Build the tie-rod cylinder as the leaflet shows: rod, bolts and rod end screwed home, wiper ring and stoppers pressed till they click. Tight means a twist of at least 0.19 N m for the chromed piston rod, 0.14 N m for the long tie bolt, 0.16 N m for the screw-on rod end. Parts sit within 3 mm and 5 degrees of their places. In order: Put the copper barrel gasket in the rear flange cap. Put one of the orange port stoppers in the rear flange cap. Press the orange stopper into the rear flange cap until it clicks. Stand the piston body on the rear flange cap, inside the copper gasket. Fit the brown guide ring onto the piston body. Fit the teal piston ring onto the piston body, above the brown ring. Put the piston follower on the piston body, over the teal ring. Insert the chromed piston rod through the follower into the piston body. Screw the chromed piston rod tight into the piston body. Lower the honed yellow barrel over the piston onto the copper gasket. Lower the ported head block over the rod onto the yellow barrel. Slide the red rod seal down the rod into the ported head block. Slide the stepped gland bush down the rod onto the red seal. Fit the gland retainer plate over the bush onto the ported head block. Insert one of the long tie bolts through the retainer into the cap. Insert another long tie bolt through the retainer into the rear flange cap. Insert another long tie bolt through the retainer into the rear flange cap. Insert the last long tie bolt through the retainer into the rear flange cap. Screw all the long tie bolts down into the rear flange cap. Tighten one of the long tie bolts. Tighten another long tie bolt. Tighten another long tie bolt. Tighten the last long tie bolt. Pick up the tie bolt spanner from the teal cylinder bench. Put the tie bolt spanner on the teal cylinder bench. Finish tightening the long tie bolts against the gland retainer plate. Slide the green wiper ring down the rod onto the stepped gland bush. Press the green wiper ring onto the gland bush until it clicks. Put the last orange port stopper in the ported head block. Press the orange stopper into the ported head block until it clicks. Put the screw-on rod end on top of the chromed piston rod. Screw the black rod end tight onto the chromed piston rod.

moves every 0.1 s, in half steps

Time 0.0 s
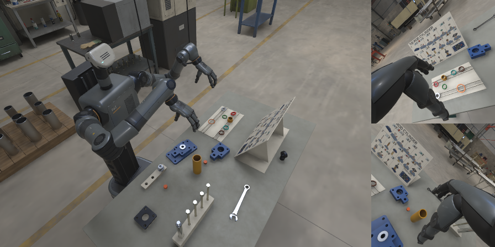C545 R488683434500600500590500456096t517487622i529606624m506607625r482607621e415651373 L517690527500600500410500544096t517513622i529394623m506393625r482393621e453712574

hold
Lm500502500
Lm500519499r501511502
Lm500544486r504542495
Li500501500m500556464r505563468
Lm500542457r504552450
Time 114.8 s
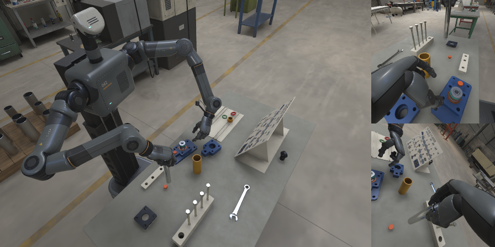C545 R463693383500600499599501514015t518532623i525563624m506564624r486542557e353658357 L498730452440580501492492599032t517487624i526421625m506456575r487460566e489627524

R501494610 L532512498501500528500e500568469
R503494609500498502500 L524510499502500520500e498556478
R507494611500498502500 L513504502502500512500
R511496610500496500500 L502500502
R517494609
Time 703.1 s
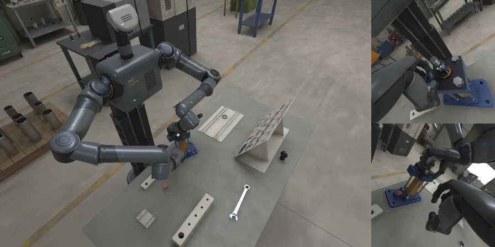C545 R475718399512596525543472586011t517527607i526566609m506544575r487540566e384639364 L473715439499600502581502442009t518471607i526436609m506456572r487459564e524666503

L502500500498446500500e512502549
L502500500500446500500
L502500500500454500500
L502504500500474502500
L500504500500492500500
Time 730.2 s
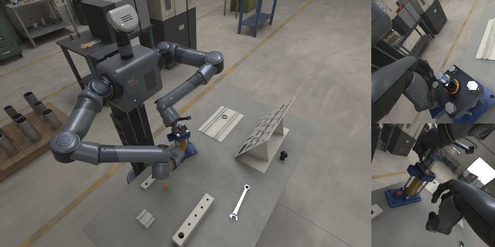C545 R475718399512596525542472586011t517527607i526566609m506544575r487540566e384639364 L467713453500600502528502404011t518473607i526434609m506456575r487460567e525632486

hold
hold
hold
L498500502
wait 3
L502502500502488500500
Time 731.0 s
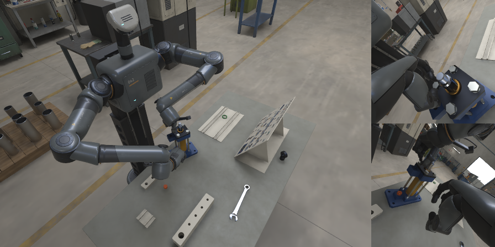C545 R475718399512596525542472586011t517527607i526566609m506544575r487540566e384639364 L466713453500600502528502404011t518473607i526434609m506456575r487460567e525632486

L502504500504476499500
L502506500502470500500
L502508500498470500500e512496520
L502510500498474500500
L500510500498480500500
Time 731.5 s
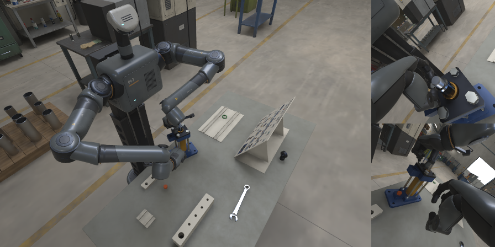C545 R475718399512596525542472586011t517527607i526566609m506544575r487540566e384639364 L467715453500600503551503414011t518473607i526434609m506456575r487460567e528633490

L500508500498490500500
L500504500
L500502500500500500500
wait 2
Lt500496500i500505500
hold
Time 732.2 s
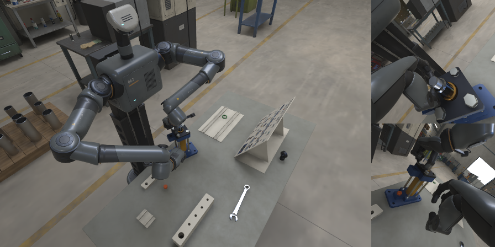C545 R475718399512596525542472586011t517527607i526566609m506544575r487540566e384639364 L467716453500600502555502416008t518471607i526436609m506456575r487460567e528633491

Li500505500
Li500500499
Lt500498500
hold
L500504500500504500500t500498501
L500504502500514500500t500497501
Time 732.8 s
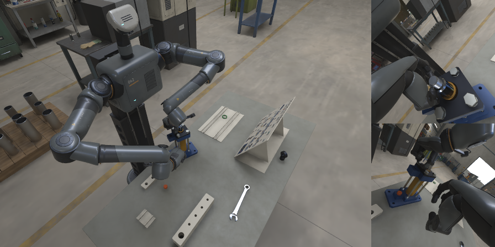C545 R475718399512596525542472586011t517527607i526566609m506544575r487540566e384639364 L467716453500600502554502416006t517468607i526435609m506456575r487460567e528633491

L500502502500516500500i500501500
hold
L500504502t501500499i500503498
Lt501494497i499509496m500500497r500500498
Lt502489494i499514493r500500497
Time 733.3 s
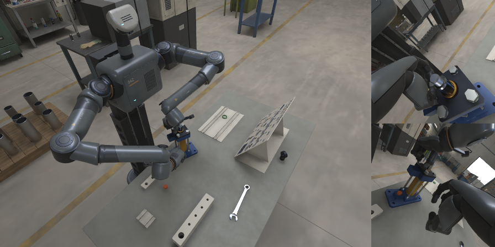C545 R475718399512596525542472586011t517527607i526566609m506544575r487540566e384639364 L467716453500600502548502412005t517468607i526436609m506456575r487460567e527633489

Lt502487494i499512494m500500497
Lt500504502i500498502m500500502r500500502
L500500500500498500500
L502500500498494502500t500506502i500496502
L504500501498490502500
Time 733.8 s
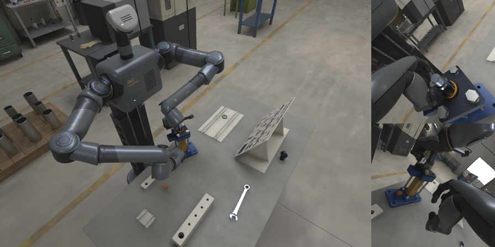C545 R475718399512596525542472586011t517527607i526566609m506544575r487540566e384639364 L467716453501600503548503412006t517469607i525438609m506456574r487460567e527633489

L502498502498490502500t500502501
L500498502498494500500
hold
hold
hold
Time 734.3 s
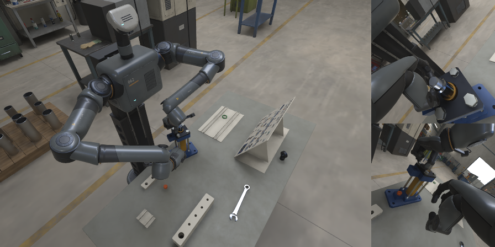C545 R475718399512596525542472586011t517527607i526566609m506544575r487540566e384639364 L467715453500600502553502415008t517471607i526436609m506456575r487460567e528633491

Lt500498500i500501500
Lt500495500i499505500
hold
Li499505500
Li500501500
hold
L498504498t501497500
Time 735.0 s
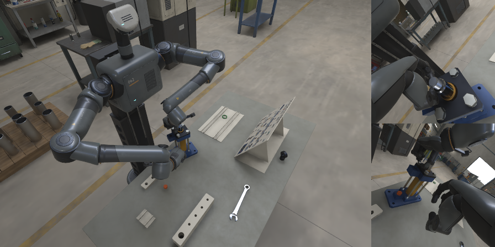C545 R475718399512596525542472586011t517527607i526566609m506544575r487540566e384639364 L467715453500600502553502415004t516468608i525439609m506456575r487460567e528633491

L498504500500506500500t501496500
L498504500500516500500t501496500i500501500
L498504502502514500500t501499499i500502499
L498504502t502494497i500508496m500500498r500500498
Lt503488494i499513493m500500497r500500497
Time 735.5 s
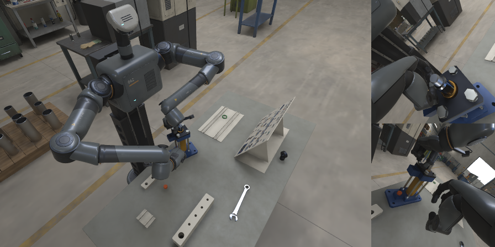C545 R475718399512596525542472586011t517527607i526566609m506544575r487540566e384639364 L467716453500600503546502411003t517467607i525439609m506456574r487460567e527634489

Lt503485493i499514492
L498502502500502502500i499511494m500500497r500500497
L498498498498508502500t502489496i499509496m500500497r500500497
L498498500498514502500m500500497r500500497
L500498500498518502500m500500497r500500497
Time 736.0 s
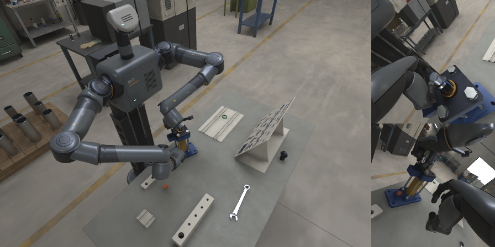C545 R475718399512596525542472586011t517527607i526566609m506544575r487540566e384639364 L467716453502600504541503409000t516464605i525443606m506456569r487460562e526634487

L500500500497518505500t503488496i499511495m500500497r500500497
L500500500497512505500m500500497
Lm500500497r500499498
Lm500500497r500499498
Lm500499498
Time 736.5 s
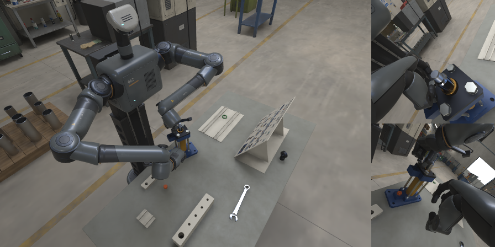C545 R475718399512596525542472586011t517527607i526566609m506544575r487540566e384639364 L467716453501600504534503406000t516464605i525443607m506456565r487459558e526634486

L500500500498502502500r500499499
L500500500498512502500e497496494
L500502500497524505500t503488495r500499499
L500502500497522505500r500499499
hold
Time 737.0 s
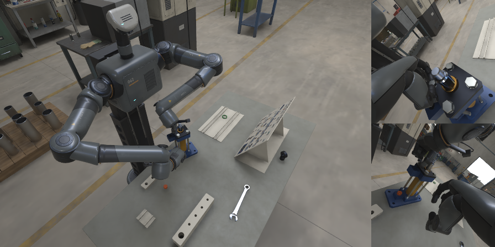C545 R475718399512596525542472586011t517527607i526566609m506544575r487540566e384639364 L467716453501600503523503403000t518464605i525443607m506455564r487458557e524634484

L502500502498504502500
hold
hold
L504502501498512502500
L504502501498524502500
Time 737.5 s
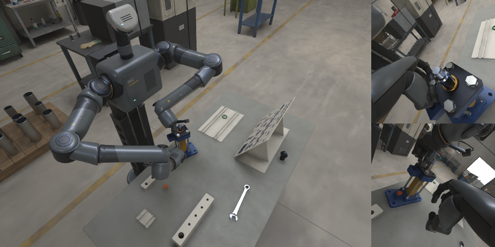C545 R475718399512596525542472586011t517527607i526566609m506544575r487540566e384639364 L467716453502600503519503402000t518464605i525443607m506455564r486457556e524634483

L504502501499522504500
hold
hold
Lt504490496i499511494
Lt504491497i499511494
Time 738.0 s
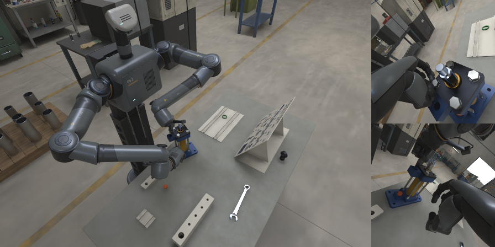C545 R474717400512596525542472586011t517527607i526566609m506544575r487540566e384639364 L465716454502600502509502400000t515458603i525445607m506455564r486457556e523633481

L513502495502496502500t504496500i499508496m500500502r500500502
L507502497504492501500t501510505i500498499m500500506r500501505
L505500495506488501500t500518506i501490501m500501510r500500507e502496500
L506496489504484501500t501520506i501488501m500501508r500502508
L508500490504478499500t502516506m500500505
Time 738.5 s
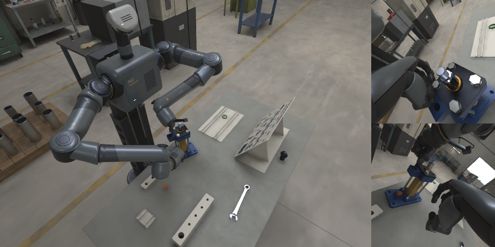C545 R475718400512596525542472586011t517527607i526566609m506544575r487540566e384639364 L466715454501600502517502402002t513466606i525438608m506456573r487458563e524632483

L507500497502470500500t504508502i500497501m500500502
L506502501502468502500t503502500r500500501
L504502501500468502500m500500501
L500502500500478500500
L500502498500488500500
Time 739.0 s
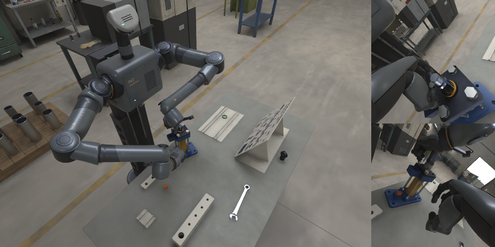C545 R475717400512596525542472586011t517527607i526566609m506544575r487540566e384639364 L467715453500600503542503409010t518473608i526435609m506456575r487460566e527634488

hold
hold
L500500502
hold
hold
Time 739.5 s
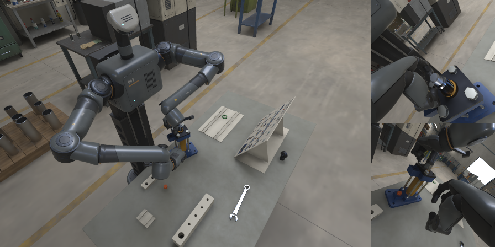C545 R475718399512596525542472586011t517527607i526566609m506544575r487540566e384639364 L467715453499600503544503410010t518472608i526435609m506456575r487460566e527634489

L500498500502500500500t500496500i500505500
hold
Lt500496500i500506500
L498500502i500506500
L498502500500502500500t500498500i500506499
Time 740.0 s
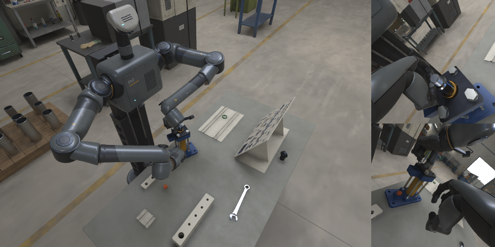C545 R475718399512596525542472586011t517527607i526566609m506544575r487540566e384639364 L467715453500600504544504410005t517469608i525439610m506456575r487460566e527634489

L498502498500504500500i499506499
Lt500496500i499507499
Li500502499
Lt501495500
Lt501498499i500505497
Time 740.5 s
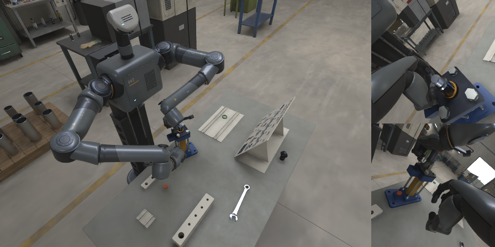C545 R475718400512596525542472586011t517527607i526566609m506544575r487540566e384639364 L467715453500600504542504410003t516468608i525441610m506456575r487460566e527634488

L498506498t501496498i499508497m500500498r500500498
Lt502493496i499511495m500500497r500500497
L500506498t502489495i499513493
L500508498500502500500m500500497r500500497
Li499512495m500500497r500500497
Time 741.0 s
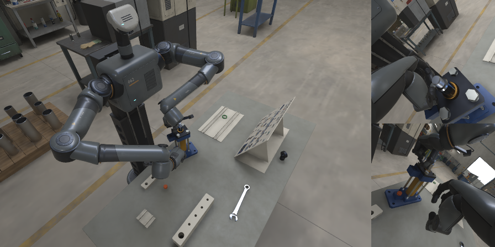C545 R475717400512596525542472586011t517527607i526566609m506544575r487540566e384639364 L467714453500600503542503409000t516467606i524449605m506456571r487459563e527633488

L499512496500502502500m500500497
L498510502m500500497r500500497
Lt503493499i500502501m500500497
Lt503494500i500502500m500500497r500499497
L500510510
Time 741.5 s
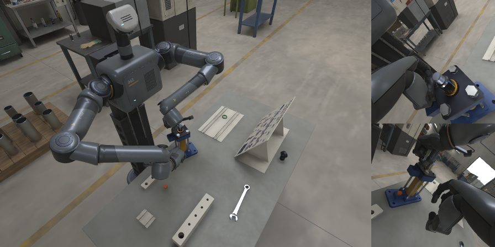C545 R475718399512596525543472586011t517527607i526566609m506544575r487540566e384639364 L467714452500600504541504409000t515460603i524454604m506456567r487459559e527634488

L501506506498500500500t502500502i500497502m500500501r500500501
L500502502t502508504i501488504m500500505r500501505
L498498498498498500500t502512504i501483504m500500506r500501508
L498496498500496500500t502511503i501485503m500500506
L500496500500496500500t501508502i501490502m500500504r500500504
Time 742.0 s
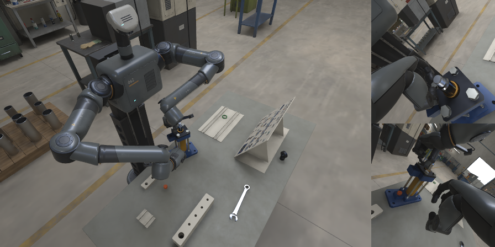C545 R475718399512596525542472586011t517527607i526566609m506544575r487540566e384639364 L467713453500600503543502410007t517470607i525437609m506456573r487460566e527633489

L500500502500496500500m500500503e500490498
L500506502t500501500i500499500e500496498
L500510500
L500510500i500501500
L500506500
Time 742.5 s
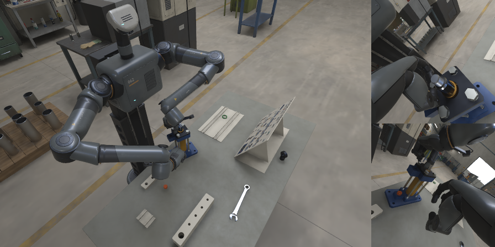C545 R475718399512596525542472586011t517527607i526566609m506544575r487540566e384639364 L467715453500600503544502410010t517472607i526435609m506456575r487460567e527633489

L500504500
hold
L500502500
hold
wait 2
L500500500502500500500
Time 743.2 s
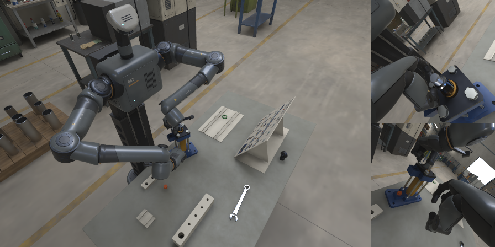C545 R475718399512596525542472586011t517527607i526566609m506544575r487540566e384639364 L467716453500600502544502410010t517472607i526436609m506456575r487460567e527633489

L500498500504502499500
L500498500504502501500
L498500500504502501500
L498500500
hold
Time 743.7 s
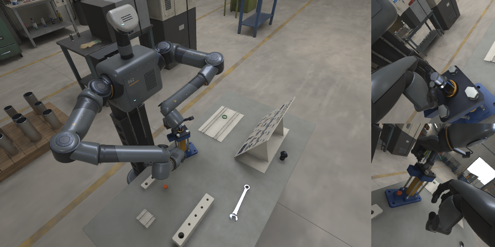C545 R475718399512596525542472586011t517527607i526566609m506544575r487540566e384639364 L467715453499600506542506410010t517472607i526436609m506456575r487460567e526634487

hold
Lt500496500i499505499
L500502500
L500504500498502500500t500496500i499505500
L500504500496502501500i499505500
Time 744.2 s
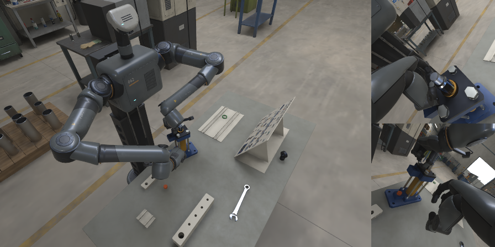C545 R475718399512596525542472586011t517527607i526566609m506544575r487540566e384639364 L467715453499600505542505409005t517469607i525439609m506456575r487460567e526634487

L500504500498504500500i500501500
L500504498500506500500t500498500i500500499
Lt501499499i500504498
Lt501493497i499510495m500500497r500500498
Lt502488495i499516492r500500497
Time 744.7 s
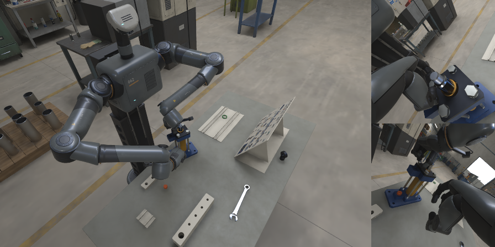C545 R475718399512596525542472586011t517527607i526566609m506544575r487540566e384639364 L467716453500600504539504408002t517467606i525442607m506456574r487460566e526634487

Lt502487494i499515492m500500497
Lt502488496i499513494m500500497r500500497
L498500500502504500500m500500497r500500497
L498500498502508500500m500500497
L498502498502508502500t503488496i499513493m500500497r500500497
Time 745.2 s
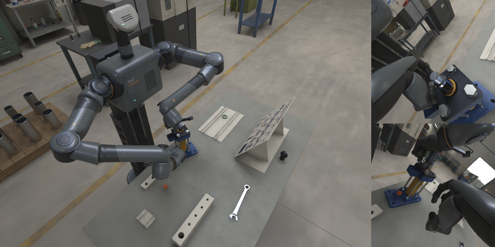C545 R475718400512596525542472586011t517527607i526566609m506544575r487540566e384639364 L467716453500600503537503407000t516466605i525443608m506456569r487460561e526634487

L498502498502508502500m500500497
L498500498502510500500t503489496m500500497r500499497
L500500498500508502500m500500497
Lm500500497r500499498
Li499513494m500499498r500499498
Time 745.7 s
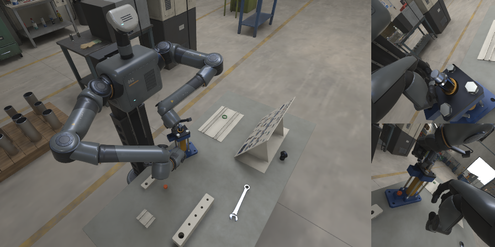C545 R475718399512596525542472586011t517527607i526566609m506544575r487540566e384639364 L467716453501600505532504405000t517465605i525444607m506456564r487459558e525634485

L502500498498502502500
Lr500499499
hold
hold
L502500498
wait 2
L502500498499504504500
L502500498499508504500
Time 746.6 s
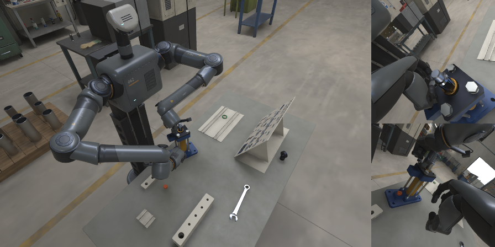C545 R475718399512596525542472586011t517527607i526566609m506544575r487540566e384639364 L467716453501600505531504405000t517465605i525444607m506455564r486457556e525634485

L502500500498510502500
L504500499498510502500t502488496
L504500499498510502500
L504500499498508502500
hold
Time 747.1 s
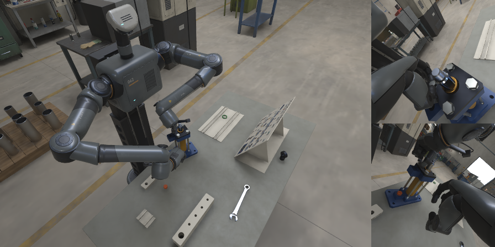C545 R475718399512596525542472586011t517527607i526566609m506544575r487540566e384639364 L467716454502600504524504403000t517465605i525444607m506455564r486457556e524634484

L504500499500504502500
hold
hold
L504500499498504502500i499513493
L504500499498508502500
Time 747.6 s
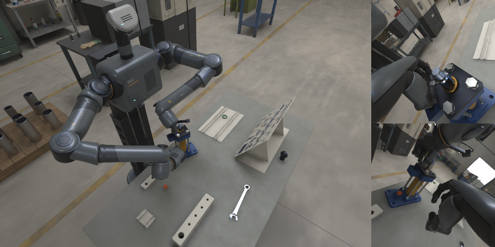C545 R475718399512596525542472586011t517527607i526566609m506544575r487540566e384639364 L467716454502600505523504403000t517465605i525444607m506455564r486457556e524634483

L504500499499510504500
L504500499499510504500
L504500499498510502500
L504500499500510502500e497494494
hold
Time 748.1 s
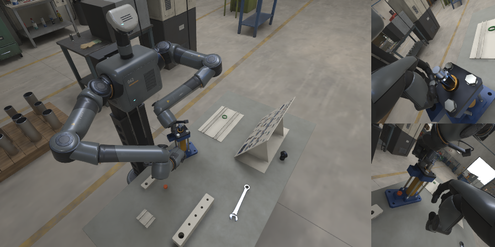C545 R475717399512596525542472586011t517527607i526566609m506544575r487540566e384639364 L467716454502600504516504401000t518465605i525444607m506455564r486457556e523634482

hold
hold
hold
hold
L506498499498504502500
L506498499499508504500
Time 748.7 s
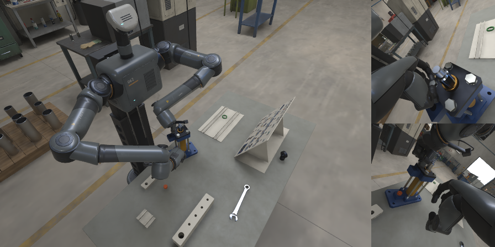C545 R475718399512596525542472586011t517527607i526566609m506544575r487540566e384639364 L467716454502600504514504401000t518466606i525444607m506455564r486457556e523633482

L506498499501508504500
L506498499500508502500t501487495
L506498499500508502500
hold
L506498497499506504500
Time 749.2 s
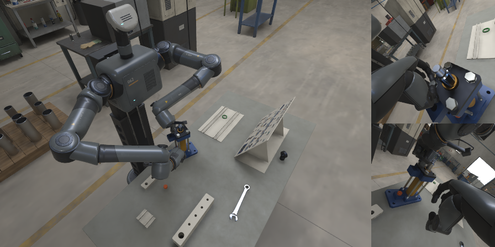C545 R475718399512596525542472586011t517527607i526566609m506544575r487540566e384639364 L467716454503600505510504401000t518466605i525444607m506455564r486457556e522633481

L506498497499504504500
hold
hold
hold
L506498499499504504500
L506498499499506504500
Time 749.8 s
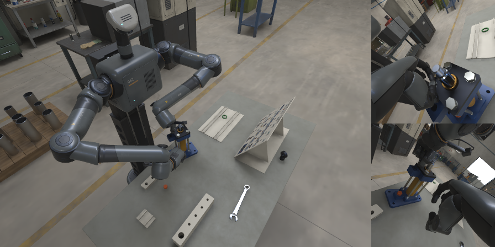C545 R475718399512596525542472586011t517527607i526566609m506544575r487540566e384639364 L467716454502600504508504400000t518465605i525444607m506455564r486457556e523633481

L506498497500506502500
L506498497500508502500
hold
L504498497499506504500
hold
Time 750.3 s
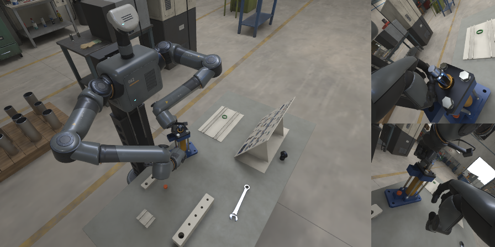C545 R476718399512596525543472586011t517527607i526566609m506544575r487540566e384639364 L470716453503600505503505400000t517461605i524451605m506455564r486457556e522633480

Lt503489496i499508496
Lt502492497i499508497
L490498502500500500500t503492497
Lt502499502i500498503r500500501
Lt502505504i501491506m500501504r500501504
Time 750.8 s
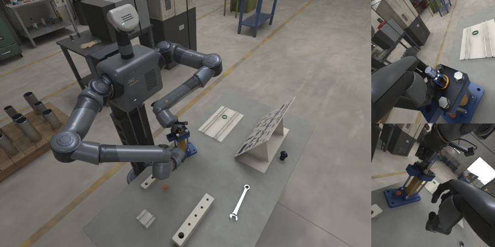C545 R475718399512596525543472586011t517527607i526566609m506544575r487540566e384639364 L470716452504600502500502400000t514454603i524458603m506455564r486457556e522632480

Li501492506m500501507r500502506
L491504504502490502500t503504504m500501507r500502506
Lt503503503i500495505m500500505r500501505
R498498502 Lt503501503
Li500496504r500500501
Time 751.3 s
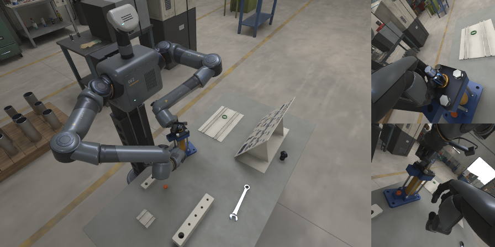C545 R475718399512596525543472586011t517527607i526566609m506544575r487540566e384639364 L470715452503600503498503400000t514454603i524457603m506456572r487460564e522632480

Lt503500502m500500499r500500499
L491506506
hold
Lt506502503i501494505
Li501495505m500500501
